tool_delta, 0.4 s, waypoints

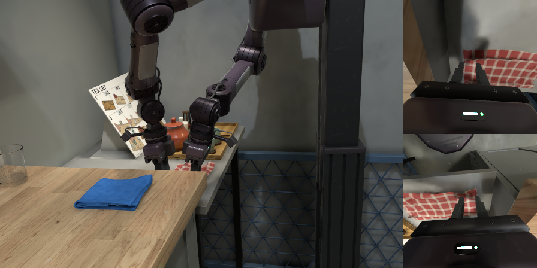R -53 468 1062, -22 97 5, -23 0 -97, 26. L -138 467 1075, 10 99 -2, 24 0 97, 28. Base. Camera 515, -2 30 95, 100 7 0

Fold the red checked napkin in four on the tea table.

R507501531499498500500 L501502532500500500500 B500500500
